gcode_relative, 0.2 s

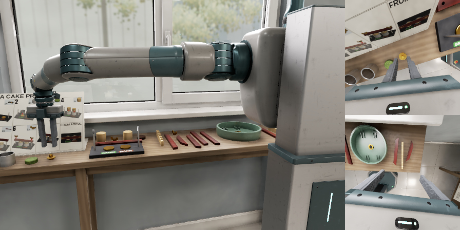R 487 -321 305, 0 0 -100, 0 -100 0, 128. L 338 878 70, 0 0 -100, -9 -100 0, 32. Base. Camera -671 491 401, 97 -14 -21, -14 -99 0

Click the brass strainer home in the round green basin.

T2 G91 G1 X-1.3 Y-2.9 Z-14.0
